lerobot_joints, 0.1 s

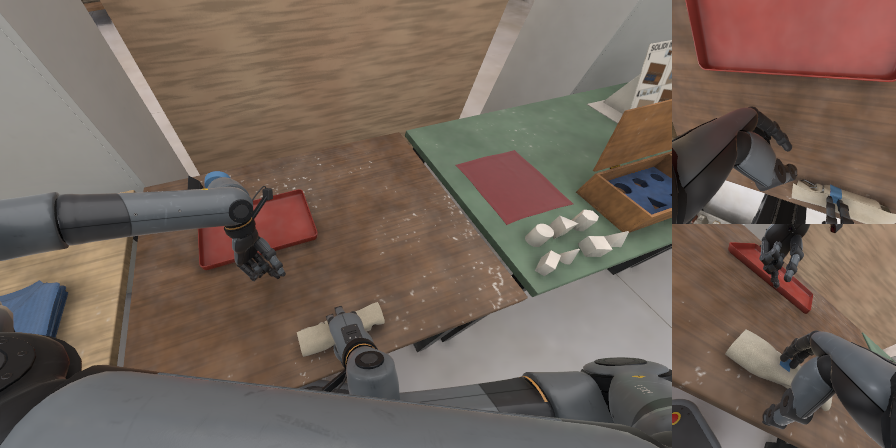R joints 22 42 -99 127 -22 -78 87, 256 8 34, 0 0 -100, 93 36 0, 73, tips 16 2 124, 28 91 125, 6 91 125, -13 40 66. L joints 47 73 -74 117 96 -71 118, 386 180 84, -45 -72 -53, 1 -59 80, 10, tips 17 -28 124, 25 -64 125, 6 -44 75, -13 -40 66. Torso joints 759. Base. Head 6 54. Camera 122 7 683, 58 6 -81, 10 -100 0
{"right_j1.pos": 21.7, "right_j2.pos": 41.6, "right_j3.pos": -98.5, "right_j4.pos": 127.1, "right_j5.pos": -22.3, "right_j6.pos": -78.4, "right_j7.pos": 86.7, "right_grip.pos": 76, "right_thumb_x.pos": 16.4, "right_thumb_y.pos": 2.0, "right_thumb_z.pos": 123.7, "right_index_x.pos": 27.6, "right_index_y.pos": 91.4, "right_index_z.pos": 124.7, "right_middle_x.pos": 5.6, "right_middle_y.pos": 91.4, "right_middle_z.pos": 124.7, "right_ring_x.pos": -13.1, "right_ring_y.pos": 39.9, "right_ring_z.pos": 66.4, "left_j1.pos": 47.0, "left_j2.pos": 73.3, "left_j3.pos": -73.9, "left_j4.pos": 117.0, "left_j5.pos": 96.2, "left_j6.pos": -71.0, "left_j7.pos": 118.2, "left_grip.pos": 10, "left_thumb_x.pos": 17.0, "left_thumb_y.pos": -27.8, "left_thumb_z.pos": 123.5, "left_index_x.pos": 25.1, "left_index_y.pos": -64.3, "left_index_z.pos": 125.1, "left_middle_x.pos": 5.6, "left_middle_y.pos": -44.0, "left_middle_z.pos": 74.9, "left_ring_x.pos": -13.1, "left_ring_y.pos": -40.3, "left_ring_z.pos": 66.5, "t1.pos": 758.7, "forward.pos": 0.0, "left.pos": 0.0, "turn_left.pos": 0.0, "pan.pos": 5.6, "tilt.pos": 54.5}

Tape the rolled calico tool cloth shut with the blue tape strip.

{"right_j1.pos": 22.6, "right_j2.pos": 43.3, "right_j3.pos": -98.6, "right_j4.pos": 129.6, "right_j5.pos": -21.6, "right_j6.pos": -79.1, "right_j7.pos": 86.5, "right_grip.pos": 76, "right_thumb_x.pos": 16.5, "right_thumb_y.pos": 1.9, "right_thumb_z.pos": 123.7, "right_index_x.pos": 27.5, "right_index_y.pos": 91.5, "right_index_z.pos": 124.7, "right_middle_x.pos": 5.6, "right_middle_y.pos": 91.4, "right_middle_z.pos": 123.7, "right_ring_x.pos": -13.4, "right_ring_y.pos": 40.0, "right_ring_z.pos": 66.2, "left_j1.pos": 47.0, "left_j2.pos": 73.2, "left_j3.pos": -74.0, "left_j4.pos": 116.9, "left_j5.pos": 96.1, "left_j6.pos": -71.0, "left_j7.pos": 118.2, "left_grip.pos": 11, "left_thumb_x.pos": 16.9, "left_thumb_y.pos": -28.2, "left_thumb_z.pos": 123.3, "left_index_x.pos": 25.1, "left_index_y.pos": -65.0, "left_index_z.pos": 124.8, "left_middle_x.pos": 5.6, "left_middle_y.pos": -43.9, "left_middle_z.pos": 75.2, "left_ring_x.pos": -13.3, "left_ring_y.pos": -40.3, "left_ring_z.pos": 66.6, "t1.pos": 759.2, "forward.pos": 0.2, "left.pos": 0.0, "turn_left.pos": 0.0, "pan.pos": 5.5, "tilt.pos": 54.4}
